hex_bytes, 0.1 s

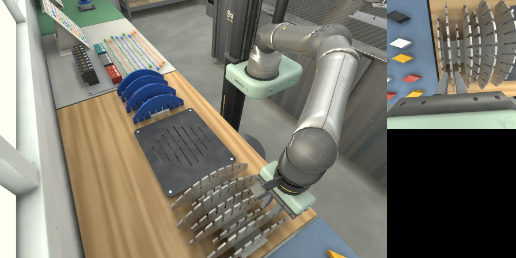R 178 522 207, -10 99 -6, -50 0 86, 16. Base. Camera 674, -2 74 68, 100 2 0

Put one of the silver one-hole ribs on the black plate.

89B7FF8968048CC7FEDB3800800800
